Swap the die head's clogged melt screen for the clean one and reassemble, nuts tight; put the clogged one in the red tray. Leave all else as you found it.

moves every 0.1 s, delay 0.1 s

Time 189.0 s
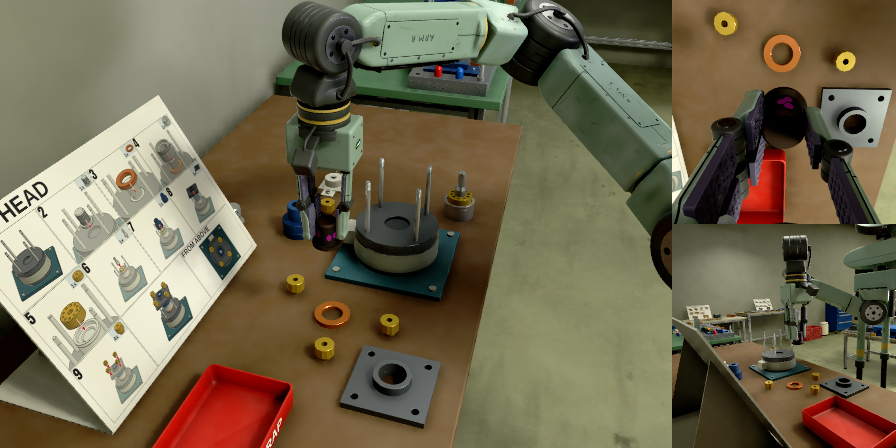C534 R494617422501600500594500467028e572572470

R470513453
R470513454
R471514454
R472515455
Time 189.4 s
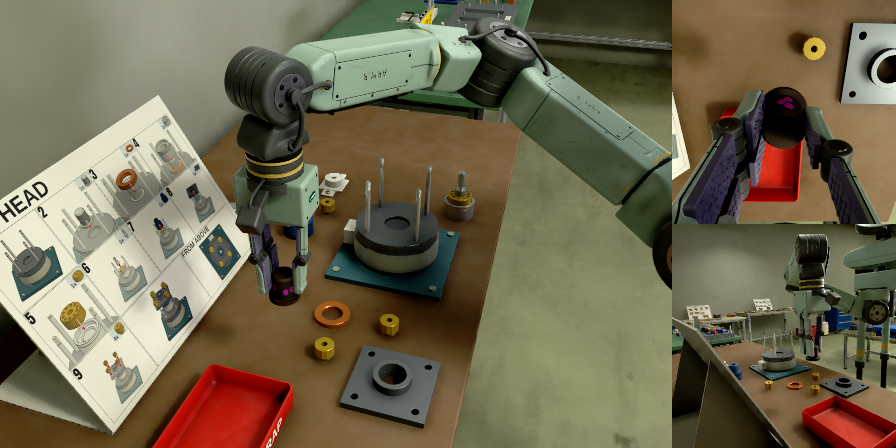C534 R480623402501600500594499467028e553574458

R472517455
R471520455
R472523458
R476525464
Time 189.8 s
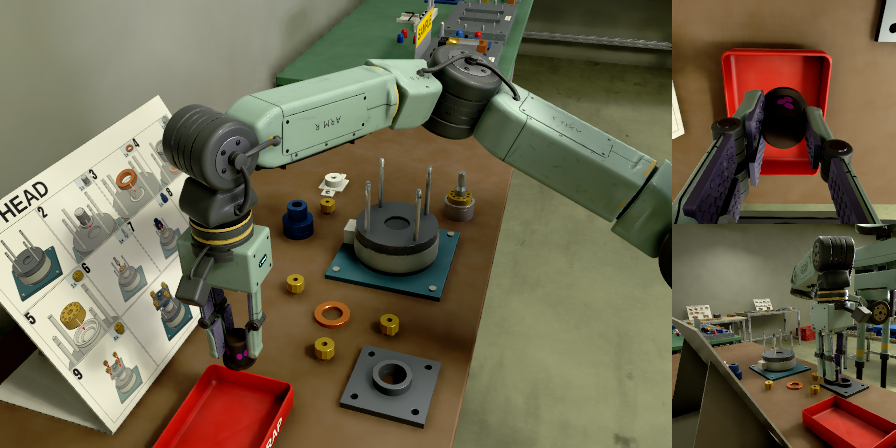C534 R468631382501600500595499467028e538579442

R484524477
R492521489
R497511499
R500503501
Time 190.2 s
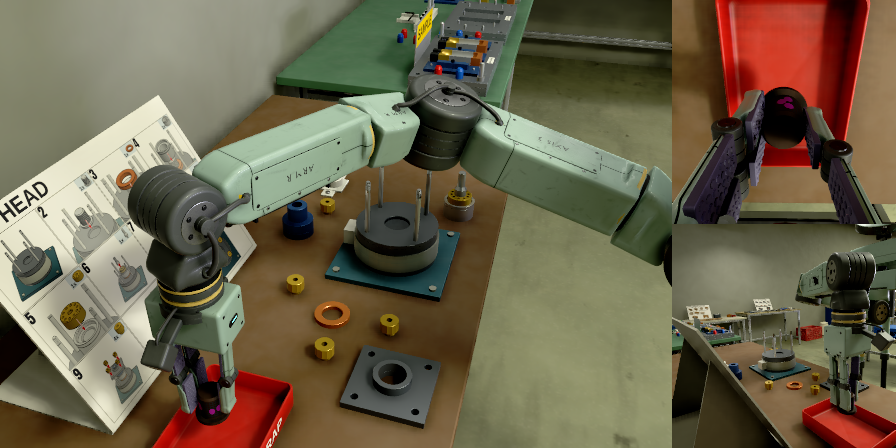C534 R462641374500600500594500467028e530585432

hold
hold
hold
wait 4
R500506500
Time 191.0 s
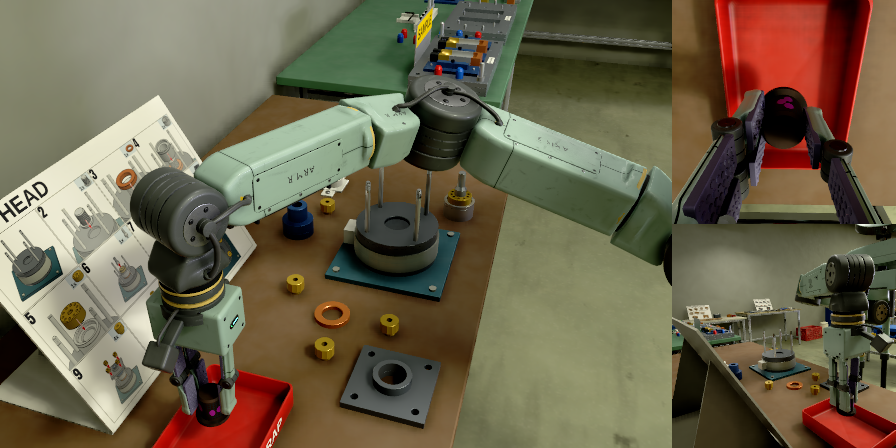C534 R462641374500600500594500467028e531585432

R501513499
R501522499
R501526499
R500523500
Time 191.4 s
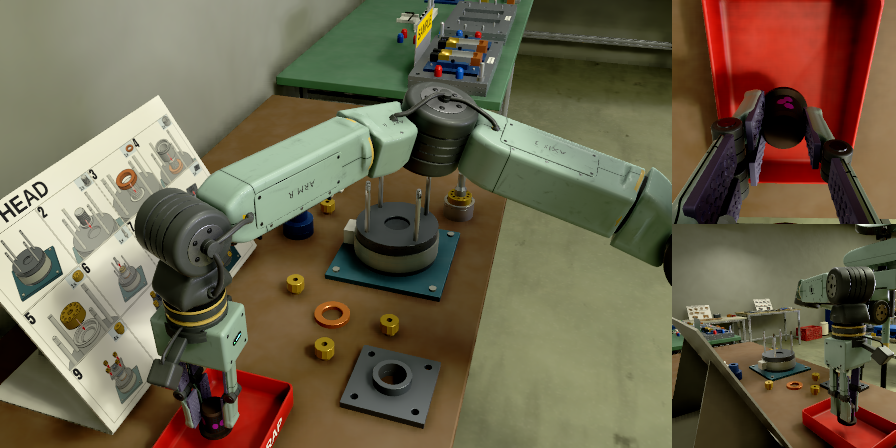C534 R462648374500600500595500467028e530587433

R500514500
R500506500
hold
hold
R500502500500500500515
